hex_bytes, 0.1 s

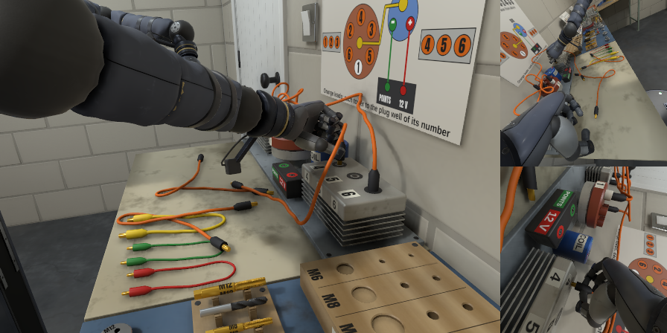R 160 207 565, 87 46 -19, 22 0 98, 1, tips 17 35 106, 18 58 108, 7 45 62, -10 43 56, -22 42 51. L -186 179 947, -15 98 -9, -54 0 84, 15, tips 17 -26 107, 17 -68 108, 7 -43 74, -10 -40 66, -22 -39 60. Base. Camera 321, -2 37 93, 100 6 0

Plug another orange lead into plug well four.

8097FD803800800800FFF800800800800800800800800800800800800800800800800800800800800800D8C800800800800800800800800800800800800800800800800800800
